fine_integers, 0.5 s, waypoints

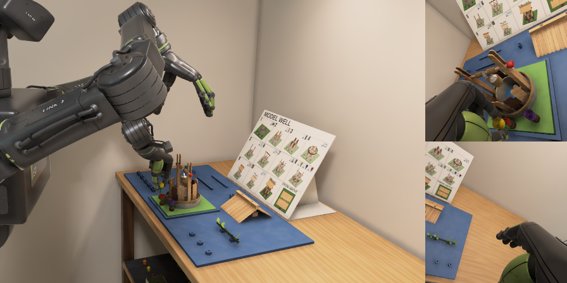R 426 9 392, 0 0 -100, 100 0 0, 96, tips 15 -12 123, 21 106 124, 4 106 125, -13 107 122, -28 104 102. L 391 300 99, -3 8 -100, -67 -74 -4, 6, tips 16 -31 124, 15 -60 126, 7 -44 66, -10 -41 59, -21 -40 54. Base. Camera 330 -1023 601, 16 95 -26, 99 -15 4
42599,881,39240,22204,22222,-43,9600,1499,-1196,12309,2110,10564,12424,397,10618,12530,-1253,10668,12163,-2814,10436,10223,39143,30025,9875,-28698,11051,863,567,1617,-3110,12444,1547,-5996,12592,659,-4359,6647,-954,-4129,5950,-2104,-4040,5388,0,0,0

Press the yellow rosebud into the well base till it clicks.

42628,882,39253,22208,22209,-37,9600,1493,-1193,12310,2113,10562,12425,394,10616,12531,-1256,10666,12164,-2816,10434,10224,39166,36816,9259,-28677,11034,871,0,1621,-3615,12252,1691,-5346,12365,650,-4359,6637,-962,-4146,5933,-2075,-4039,5378,2,-10,3
